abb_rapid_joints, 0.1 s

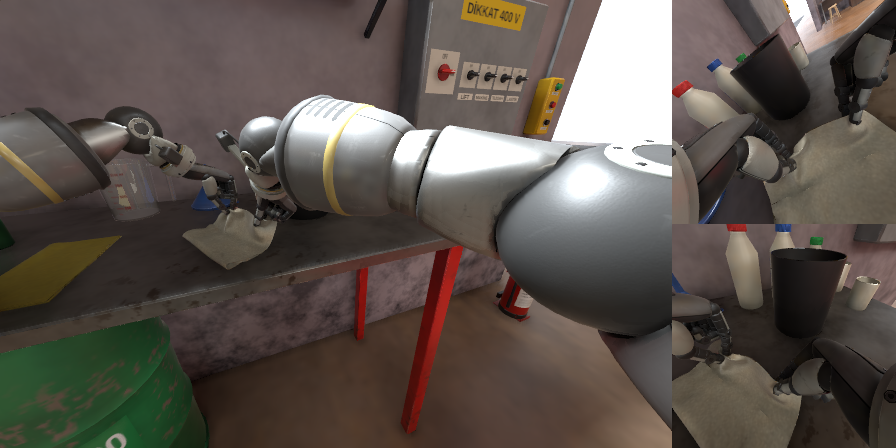R joints 157 -21 -90 57 -101 60 -79, 729 352 953, -12 58 -80, 98 -3 -17, 0, tips 10 35 106, 14 44 106, 6 38 53, -8 35 48, -18 35 43. L joints -9 99 77 90 102 -66 1, 742 450 957, 6 -15 -99, -98 17 -8, 0, tips 13 -34 104, 14 -46 104, 6 -38 53, -9 -36 47, -18 -35 43. Torso joints 28. Head 24 24. Camera 406 37 1132, 84 37 -41, 41 -91 0
T_ROB_R: MoveAbsJ [156.6,-20.5,-90.2,57.0,-100.6,60.4,-78.9], vmax, fine, tool0;
T_ROB_R: g_MoveTo 0.0;
T_ROB_R: Set_thumb [10.4,35.0,105.6];
T_ROB_R: Set_index [13.8,43.9,105.7];
T_ROB_R: Set_middle [5.6,37.7,53.0];
T_ROB_R: Set_ring [-8.1,34.6,48.0];
T_ROB_R: Set_little [-18.0,34.5,43.3];
T_ROB_L: MoveAbsJ [-9.2,98.9,77.0,89.5,102.2,-65.7,0.7], vmax, fine, tool0;
T_ROB_L: g_MoveTo 0.0;
T_ROB_L: Set_thumb [13.4,-33.7,103.6];
T_ROB_L: Set_index [13.8,-45.7,104.3];
T_ROB_L: Set_middle [5.8,-38.0,53.0];
T_ROB_L: Set_ring [-8.6,-36.3,47.0];
T_ROB_L: Set_little [-18.4,-34.7,42.8];
Set_torso [27.7];
Set_head [24.0,23.9];

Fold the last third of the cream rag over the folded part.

T_ROB_R: MoveAbsJ [157.1,-19.4,-89.4,66.2,-111.8,61.7,-70.9], vmax, fine, tool0;
T_ROB_R: Set_thumb [14.6,56.7,98.0];
T_ROB_R: Set_index [18.1,23.9,97.0];
T_ROB_R: Set_middle [5.7,37.8,52.4];
T_ROB_R: Set_ring [-8.1,34.7,47.8];
T_ROB_R: Set_little [-17.9,35.3,42.4];
T_ROB_L: MoveAbsJ [-8.9,92.8,77.6,95.4,101.5,-60.7,-0.1], vmax, fine, tool0;
T_ROB_L: Set_thumb [14.0,-44.3,99.1];
T_ROB_L: Set_index [15.8,-34.3,99.3];
T_ROB_L: Set_middle [5.7,-38.0,53.0];
T_ROB_L: Set_ring [-8.8,-36.6,46.9];
T_ROB_L: Set_little [-18.1,-34.7,42.8];
Set_head [23.9,23.9];
